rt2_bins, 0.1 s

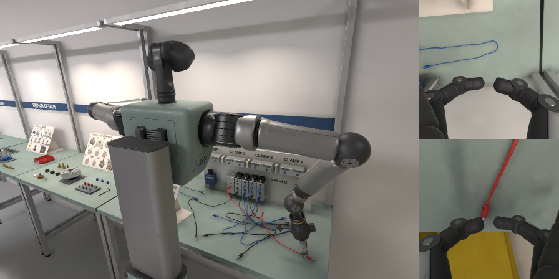R 262 -485 38, 9 -25 -96, 98 18 5, 11, tips 0 -16 129, 23 99 133, 0 13 131, -23 103 129. L 464 499 280, 7 -3 -100, 34 94 0, 11, tips 0 15 129, 23 -101 130, 0 -14 131, -23 -101 130. Base. Camera -587 -534 793, 83 47 -31, 48 -87 -5

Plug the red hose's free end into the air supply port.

0 129 127 124 128 128 128 233 128 128 128 128 128 128 128 128 128 128 128 128 128 128 128 128 128 128 232 128 128 128 128 128 128 128 128 128 128 128 128 128 128 128
